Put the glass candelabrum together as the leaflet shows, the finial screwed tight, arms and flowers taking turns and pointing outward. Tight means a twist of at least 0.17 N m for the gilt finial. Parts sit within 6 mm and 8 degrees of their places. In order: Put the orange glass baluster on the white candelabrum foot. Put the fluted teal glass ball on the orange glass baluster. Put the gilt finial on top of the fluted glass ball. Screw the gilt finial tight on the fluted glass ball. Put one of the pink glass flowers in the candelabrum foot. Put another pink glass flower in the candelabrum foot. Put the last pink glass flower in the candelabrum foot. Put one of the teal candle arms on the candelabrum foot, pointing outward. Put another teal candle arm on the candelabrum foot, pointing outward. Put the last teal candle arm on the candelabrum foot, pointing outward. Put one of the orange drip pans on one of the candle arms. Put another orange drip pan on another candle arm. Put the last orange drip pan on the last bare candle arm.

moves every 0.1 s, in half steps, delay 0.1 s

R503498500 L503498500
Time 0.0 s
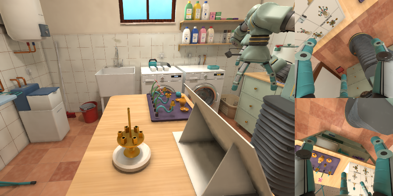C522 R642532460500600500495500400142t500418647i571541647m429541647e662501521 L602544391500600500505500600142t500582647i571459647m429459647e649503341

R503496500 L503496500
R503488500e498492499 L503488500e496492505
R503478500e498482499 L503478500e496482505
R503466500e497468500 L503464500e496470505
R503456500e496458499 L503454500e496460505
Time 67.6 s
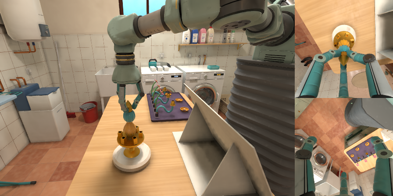C522 R647470509500600500412500452142t500418647i571541647m429541647e710438524 L483554365499600500594501535023t500518647i516492647m481488647e546482333

L503498497500360500500t500508499i507495499m493497499e497520500
L504498498500350500500t500511500i510492499m491496500
L503496500500348500500i508494500m495498501
L504496501500348500500i504497500e496520502
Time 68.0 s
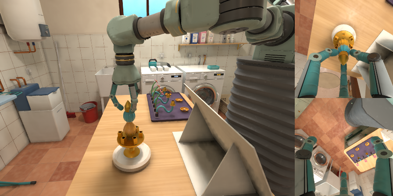C522 R647470509500600500412500452142t500418647i571541647m429541647e710438524 L483554364500600500540500591041t500527646i524486646m474485646e546485333

L503496500500348500500
L503496500499346502500
L503496500499346502500e496520502
L503496500500346500500
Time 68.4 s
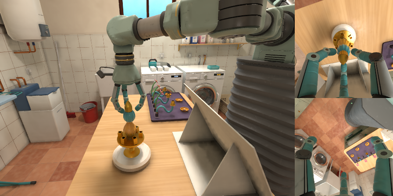C522 R647470509500600500412500452142t500418647i571541647m429541647e710438524 L483554365500600500455501589045t500530646i526485646m474485647e546487333

L503496500500346500500
L504498498500346500500e497520500
L504498498499346502500
L503496500499346502500
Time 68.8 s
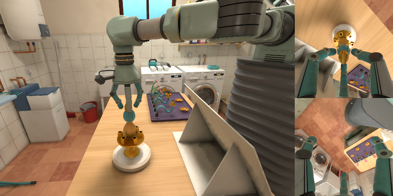C522 R647470509500600500412500452142t500418647i571541647m429541647e710438524 L483554365501600500402501521045t500530646i526485646m474485647e546490333

Re497500500 L503496500500348500500e497522503
L503496500500348500500
L503496500500348500500e500528503
L504498498500346500500
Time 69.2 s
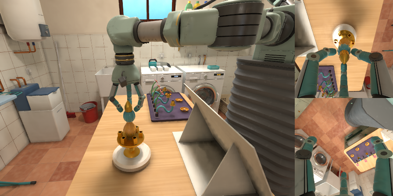C522 R647470509500600500412500452142t500418647i571541647m429541647e710438524 L483554365501600500422501437045t500530646i526485646m474485647e546494332

L504496498500346500500
L504498498500346500500e500528503
L503496500500346500500
L503496500500346500500
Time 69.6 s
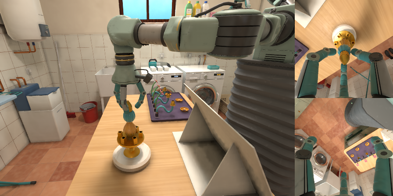C522 R647470509500600500412500452142t500418647i571541647m429541647e710438524 L484554365500600501500501400045t500530646i526485646m474485647e547498332

L503496500500348500500e496526507
L503496500500358500500
L503496500500374500500
L503498500500414500500
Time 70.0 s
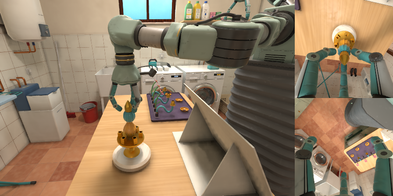C522 R647470509500600500412500452142t500418647i571541647m429541647e710438524 L483554365500600501576500435045t500530646i526485646m474485647e547502333

L503498500500454500500
hold
L504496498
hold
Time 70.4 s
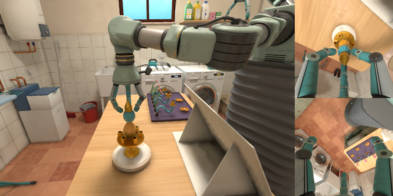C522 R647470509500600500412500452142t500418647i571541647m429541647e710438524 L483554365500600500591500459045t500530646i526485646m474485647e546504333

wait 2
Lt500496500i497502500m504503499
Lt500488500i491506500m511506499
Lt500488500i491506500m511506500
Lt500488500i490506500m510506500
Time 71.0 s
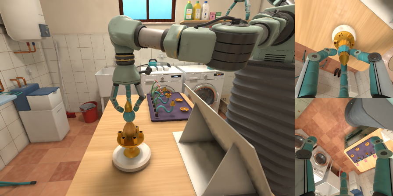C522 R647470509500600500412500452142t500418647i571541647m429541647e710438524 L483554365500600500591500459036t500525647i523487646m478487646e547504333

Lt500495500i491505500m503502500
Lt500495497i495502497m507504496
Lt500486492i485508490m519512488
Lt500482490i481511486m524514484
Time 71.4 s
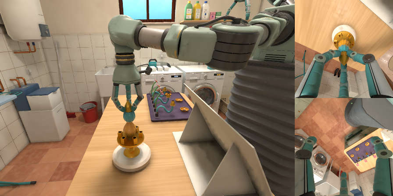C522 R647470509500600500412500452142t500418647i571541647m429541647e710438524 L484554365500600500591500459022t500518647i515491647m482489648e547504333

L503496500500506500500t500483491i482510488
L503496500499536502500i482509489m522514486e499500502
L503494500500572500500t500484491
L503494500500608500500
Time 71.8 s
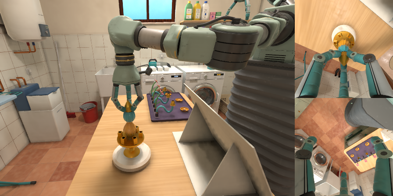C522 R647470509500600500412500452142t500418647i571541647m429541647e710438524 L483554364500600500589500454019t500517646i515492645m484490646e547504333

L502494501500628500500e497478500
L502496501502638501500
L502496501502642501500t500482490i481509488m523514485
L502494501500642500500t500480489i478510486m526515482e496476502
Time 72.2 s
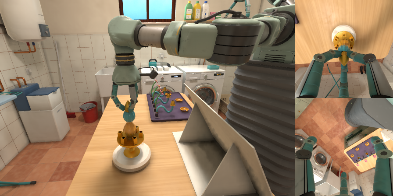C522 R647470509500600500412500452142t500418647i571541647m429541647e710438524 L484554364500600500541500409019t500517646i515493645m483491646e547501333

L502494501500642500500t500477487i476512483m529517479
L502494504500642500500t500476486i474513482m530518478
L503494503501642498500e499478502
L503494503501644498500i474512482m529518478
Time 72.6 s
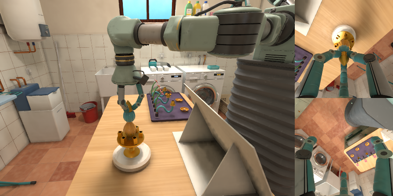C522 R647470509500600500412500452142t500418647i571541647m429541647e710438524 L483554364500600500461500408019t500517646i515493645m484490646e547496332

L503494503501644498500
L505494504502644501500e496482505
L505494504502642501500
L506494505502642501500
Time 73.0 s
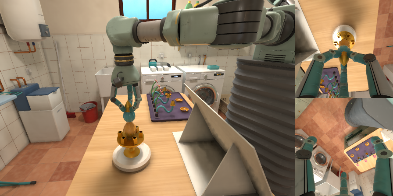C522 R647470509500600500412500452142t500418647i571541647m429541647e710438524 L483555364501600500406501467019t500517646i515493645m484490646e546492332

L506494505500642500500e496482505
L506494505500642500500e496486505
L505494504501644498500e495490506
L506494502501644498500i474511482m528520478
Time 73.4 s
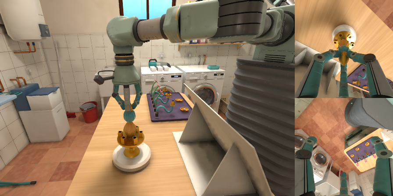C522 R647470509500600500412500452142t500418647i571541647m429541647e710438524 L483555364500600500412500547019t500516646i515493645m484490646e546489332

L506494502500642500500
L506494502500642500500e496486505
L507494501500642500500
L507494501500642500500
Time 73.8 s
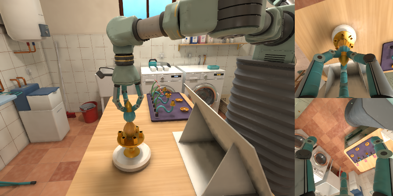C522 R647470509500600500412500452142t500418647i571541647m429541647e710438524 L483555364500600499475501597019t500516645i515492645m484490646e546487333

L507494501500642500500e496488505
L507494501500642500500
L506494500501642498500
L507494498501634498500e495490506
